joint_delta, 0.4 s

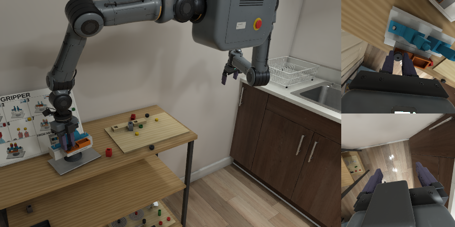R joints -14 -4 24 113 19 -80 -43, 350 -446 164, 24 -21 -95, -3 -98 21, 94. L joints 3 90 -63 81 -30 7 -74, 193 669 125, 0 0 -100, 35 -94 0, 25. Torso joints 775. Base. Camera -788 855 775, 72 -52 -47, -57 -82 4

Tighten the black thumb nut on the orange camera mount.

L495500505500496506001493 B500500500
